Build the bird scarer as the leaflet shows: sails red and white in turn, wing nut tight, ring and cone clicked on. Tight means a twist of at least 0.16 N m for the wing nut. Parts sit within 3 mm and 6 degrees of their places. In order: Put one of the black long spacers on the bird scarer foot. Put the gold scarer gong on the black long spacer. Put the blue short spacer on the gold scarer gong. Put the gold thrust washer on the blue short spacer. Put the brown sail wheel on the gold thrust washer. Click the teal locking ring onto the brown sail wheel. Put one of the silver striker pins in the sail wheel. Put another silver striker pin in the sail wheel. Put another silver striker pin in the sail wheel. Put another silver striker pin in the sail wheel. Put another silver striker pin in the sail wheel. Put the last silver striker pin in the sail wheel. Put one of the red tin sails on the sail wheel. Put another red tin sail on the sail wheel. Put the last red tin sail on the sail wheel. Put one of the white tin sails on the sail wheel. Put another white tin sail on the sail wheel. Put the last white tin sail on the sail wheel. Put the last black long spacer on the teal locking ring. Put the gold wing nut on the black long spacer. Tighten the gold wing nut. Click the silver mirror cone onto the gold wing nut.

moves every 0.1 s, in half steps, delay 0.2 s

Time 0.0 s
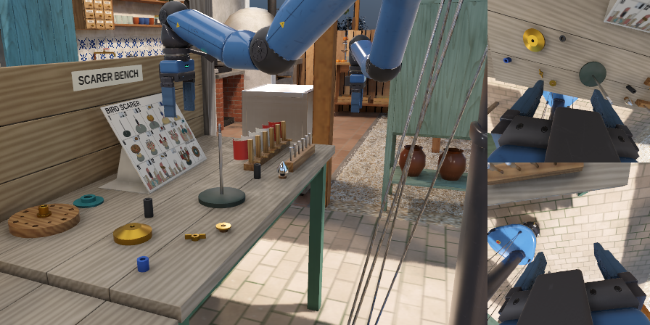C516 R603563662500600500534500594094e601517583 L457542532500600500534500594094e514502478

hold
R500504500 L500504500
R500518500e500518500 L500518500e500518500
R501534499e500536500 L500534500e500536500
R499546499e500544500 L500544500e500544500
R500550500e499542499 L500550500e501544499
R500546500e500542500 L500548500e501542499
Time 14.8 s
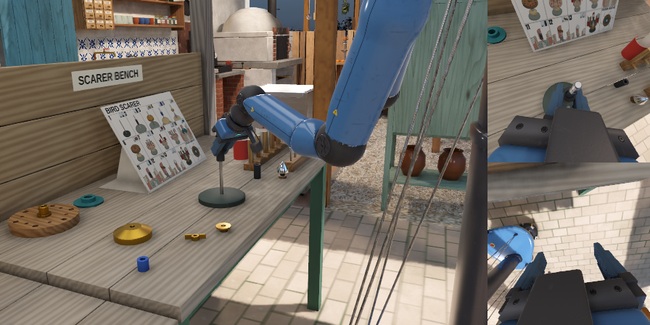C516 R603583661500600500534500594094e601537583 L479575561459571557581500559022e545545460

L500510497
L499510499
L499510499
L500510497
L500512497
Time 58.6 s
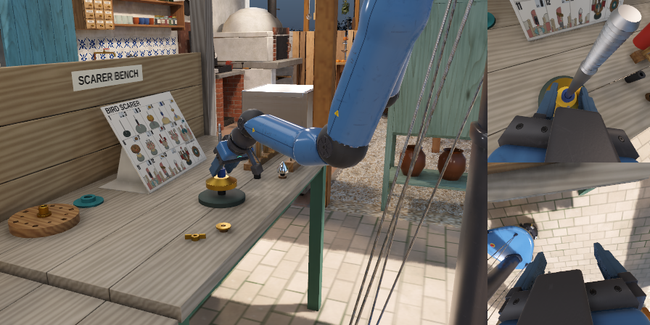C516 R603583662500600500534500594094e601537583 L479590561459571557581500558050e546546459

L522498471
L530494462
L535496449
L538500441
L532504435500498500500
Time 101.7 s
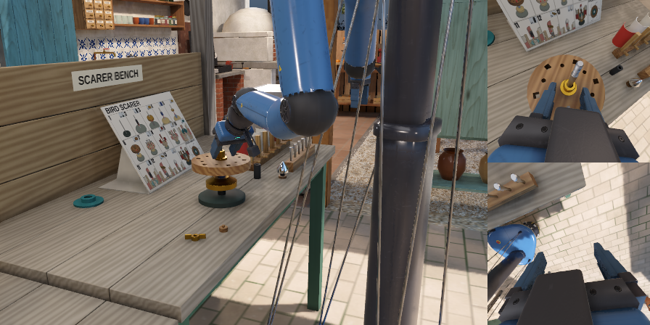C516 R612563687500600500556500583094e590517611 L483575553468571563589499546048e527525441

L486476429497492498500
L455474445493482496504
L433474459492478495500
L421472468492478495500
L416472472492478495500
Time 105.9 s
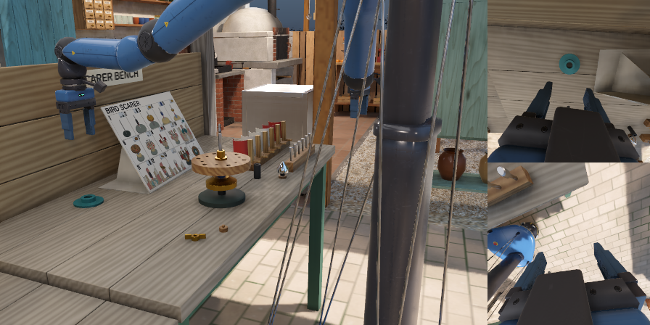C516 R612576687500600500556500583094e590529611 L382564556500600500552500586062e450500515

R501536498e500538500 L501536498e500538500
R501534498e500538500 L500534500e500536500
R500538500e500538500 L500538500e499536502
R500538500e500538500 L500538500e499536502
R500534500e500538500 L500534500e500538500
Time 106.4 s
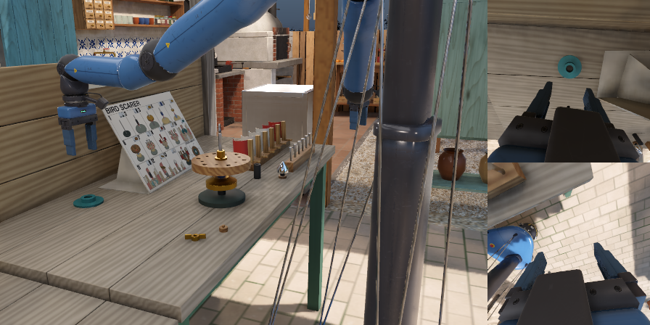C516 R612586687500600500556500583094e590540610 L382574556500600500552500586062e450510514

R500536500e500538500 L500536500e500538500
R500536500e500538500 L501538498e500538500
R500536500e500538500 L500536500e500536500
R500536500e500538500 L500536500e499536502
R500536500e500538500 L500536500e500538500
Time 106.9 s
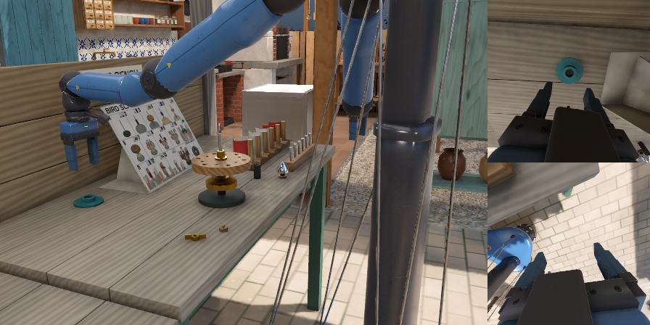C516 R612597687500600500556500583094e590550610 L382585556500600500552500585062e450521514

R500536500e500540500 L500536500e500538500
R501538498e500540500 L500536500e500538500
R501538498e500540500 L501536498e500538500
R500534500e500538500 L501534498e500538500
R500528500e501538503 L500528500e500538500
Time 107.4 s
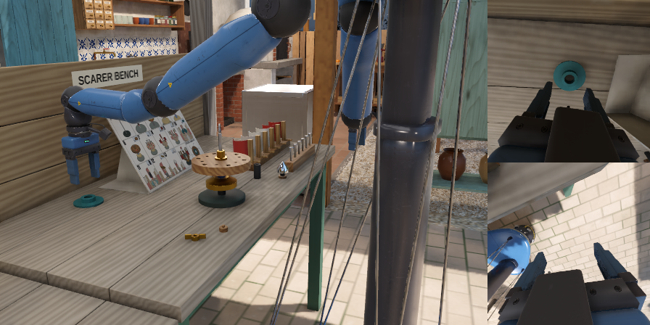C516 R612607687500600500556500583094e590561610 L382596556500600500552500586062e450532514

R500518500e501530503 L500518500e500530500
hold
hold
hold
hold
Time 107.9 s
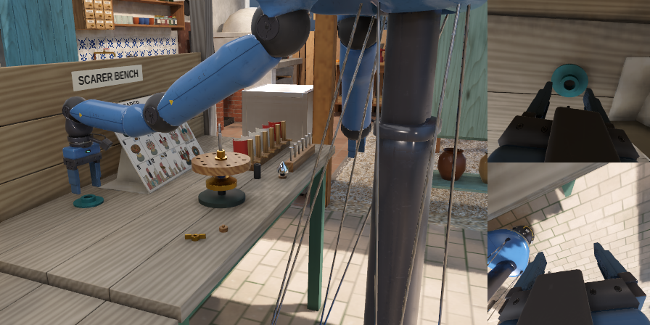C516 R612613687500600500556500583094e590567611 L382601556500600500552500586062e450538514

hold
L500504500500500500494
L500508500
L500510500
L502512501500500500504
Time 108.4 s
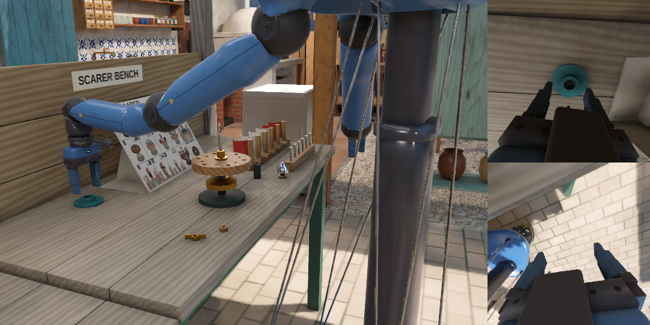C516 R612613687500600500556500583094e590567611 L382601556500600500552500586062e450538514

L502518501
L499520502
L500516500
L500512500
L500510500
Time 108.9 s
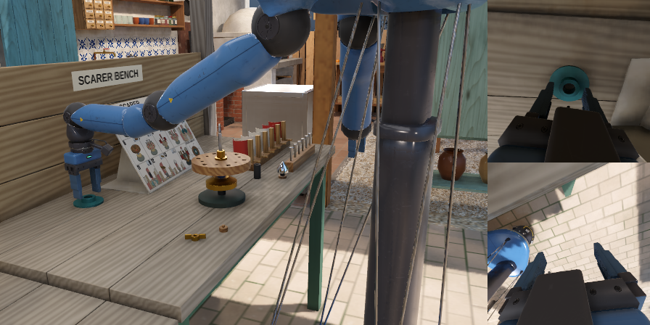C516 R612613687500600500556500583094e590567611 L382606557500600500552500586056e449536515

L500504500
L501502498
hold
hold
L500500500
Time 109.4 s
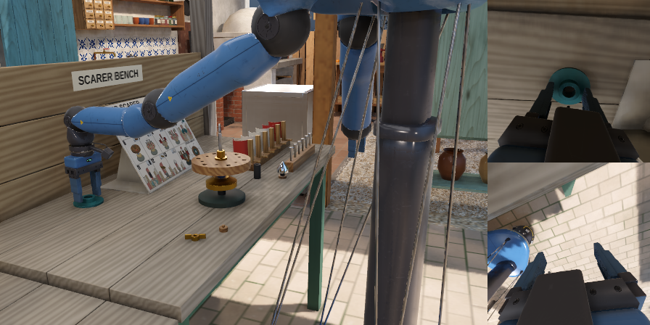C516 R612613687500600500556500583094e590567611 L382608556500600500552500586056e449536515

hold
hold
L502500501
L502500501500500500473
L502500501
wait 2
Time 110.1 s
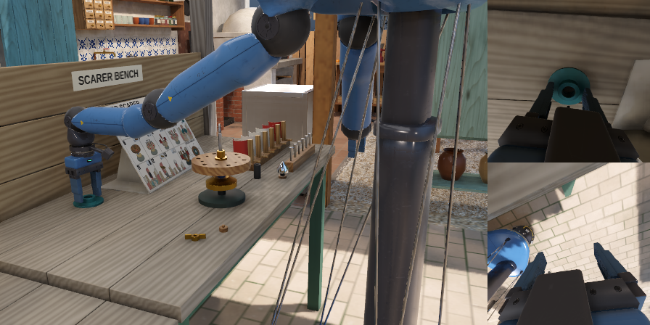C516 R612613687500600500556500583094e590567611 L382608557500600500552500586056e449536515

hold
L500500500
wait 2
R500496500 L500498500
R500490500e500492500 L500490500e500490500
R500480500e500480500 L500480500e500478500
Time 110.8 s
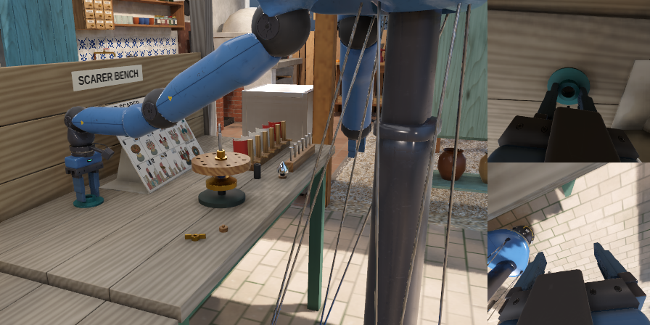C516 R612613687500600500556500583094e590567611 L382608557500600500552500586040e449536515

R501470498e500470500 L500468500e500468500
R501462498e500464500 L501460498e500464500
R501454498e500460500 L501452498e501464498
R500448500e501458503 L501448498e501464498
R500454500e501458503 L500454500e500460500
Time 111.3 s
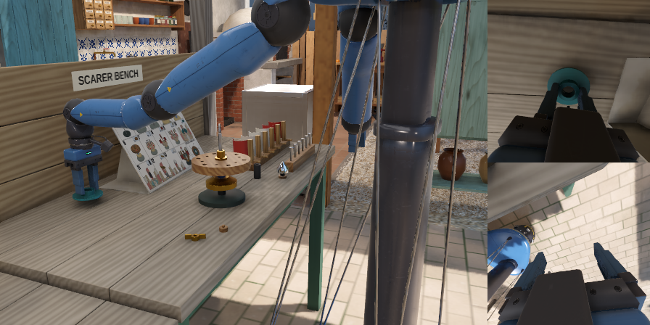C516 R612605687500600500556500583094e590558611 L382600557500600500552500586040e449528515

R500460500e500460500 L500462500e500458500
R500462500e500460500 L500460500e500460500
R500460500e500460500 L500458500e500462500
R500460500e500460500 L501462498e500460500
R500460500e500458500 L501460498e500458500
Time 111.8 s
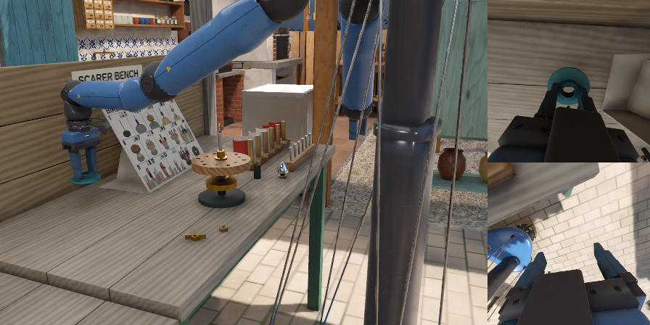C516 R612592687500600500556500583094e590547611 L382587557500600500552500586040e449516515

R501458498e500458500 L500456500e500458500
R501456498e500460500 L500456500e500460500
R500460500e500460500 L500460500e500460500
R500462500e500460500 L500460500e500460500
R500460500e500460500 L500458500e500460500
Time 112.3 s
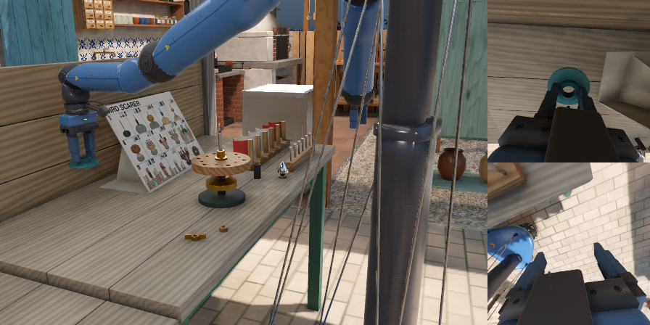C516 R612581687500600500556500583094e590536611 L382576557500600500552500586040e449505515

R500460500e500460500 L500460500e500460500
R500460500e500460500 L501462498e500460500
R501460498e500460500 L501460498e500460500
R501458498e500460500 L500458500e500460500
R500460500e500460500 L500458500e500460500
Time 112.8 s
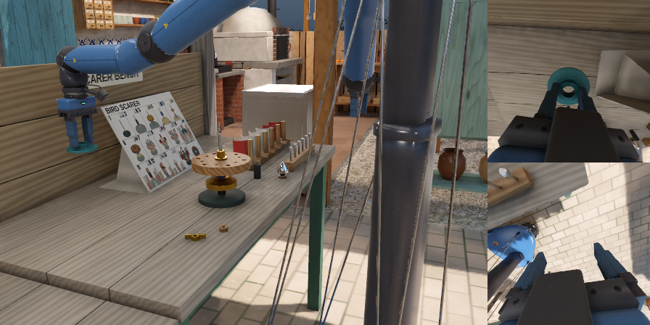C516 R612570687500600500556500583094e590524611 L382565557500600500552500586040e449494515

R500460500e500460500 L500460500e500460500
R500464500e500460500 L500464500e500460500
R501472498e499462497 L500472500e499458502
R501482498e499474497 L501482498e499468502
hold
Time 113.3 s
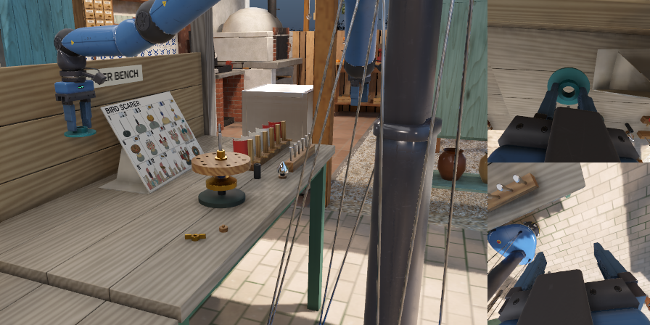C516 R612559687500600500556500583094e590513611 L382554557500600500552500586040e449482515

L500498500
hold
hold
hold
hold
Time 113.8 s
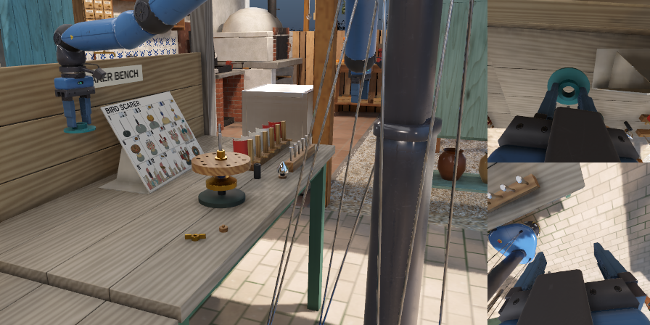C516 R612558687500600500556500583094e590512611 L382553557500600500552500586040e449481515

B498497503
B495492507
R502500501 B492486512
B489481516
B486476521
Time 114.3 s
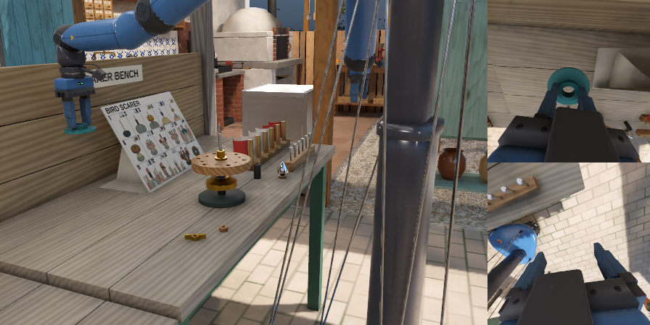C516 R611557689500600500554500584094e592512613 L384553554501600500550500587040e452481515

B484472525
B482468528
B480465530
B479462533
B478460535
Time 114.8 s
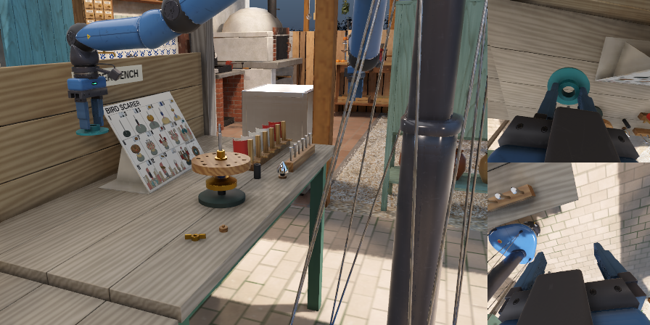C516 R610558702500600500546500589094e598512624 L397553545500600500541500591040e469481512

B477459536
B477460535
B478460535
B479462533
B480464531
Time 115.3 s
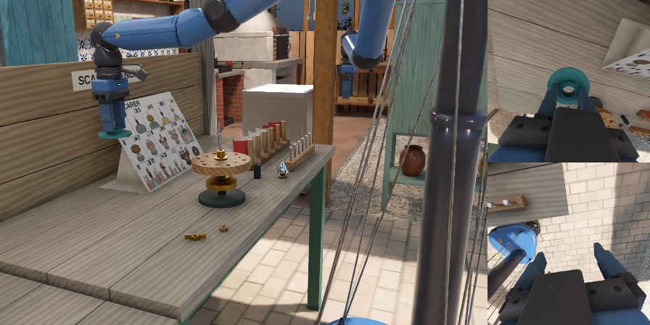C516 R606558719500600500533500594094e604512640 L417553535500600500528500596040e492481512

B481468529
B483471526
B486475522
B489480517
B491486513
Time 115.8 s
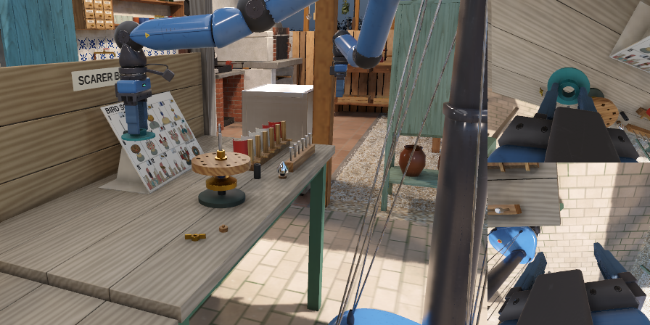C516 R601558732500600500523500597094e607512653 L432553528500600500518500598040e509481513

B495492508
hold
hold
hold
hold
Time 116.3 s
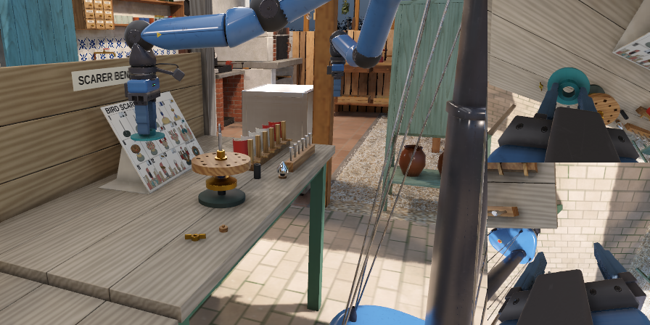C516 R599558734500600500521500598094e608512656 L436553527500600500515500599040e513481514

hold
hold
hold
hold
hold
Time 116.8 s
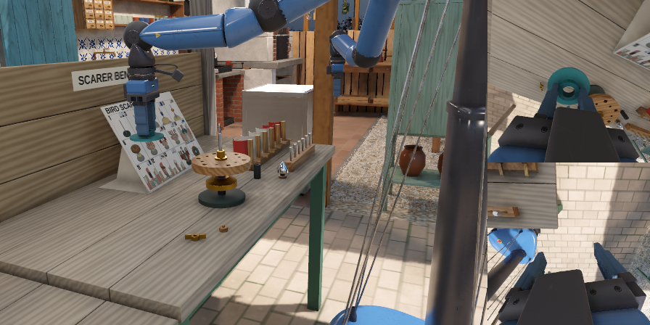C516 R599558734500600500521500598094e608512656 L436553527500600500515500599040e513481514

hold
R492502488500502500494 L507500493500502500500
R484508480500502500485 L514502485500506500500
R476514468500504500500 L525504476500508500500
R468516457500506500477 L530504467500510500500
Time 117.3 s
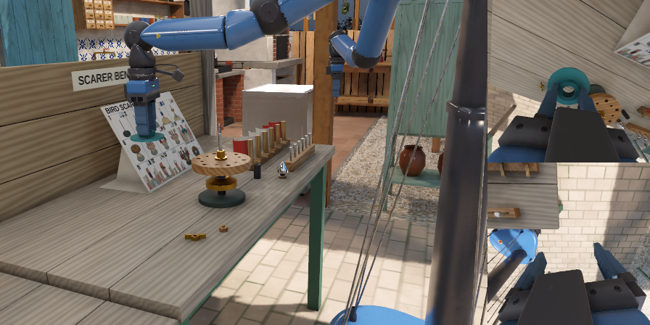C516 R597559732500600500521500598094e607513654 L437553525500600500518500598040e515484513

R459522444500508500500 L536508461500512500500
R451526436500508500486 L540510455500514500500
R451526432500508500500 L546512454499516498500
R452526434500508500492 L546510454499516498500
R451528436498510501500 L546510454500516500500
